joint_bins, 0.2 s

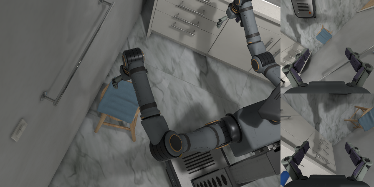R joints 55 0 59 0 -114 0, 641 -216 1042, 0 0 -100, 0 100 0, 106. L joints 9 124 94 125 -96 4, 398 468 1304, 0 0 -100, 0 100 0, 106. Torso joints 791. Camera -55 719 2584, 29 -20 -94, -36 -93 9

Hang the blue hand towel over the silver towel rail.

128 128 127 128 128 128 255 128 128 128 128 128 128 255 114
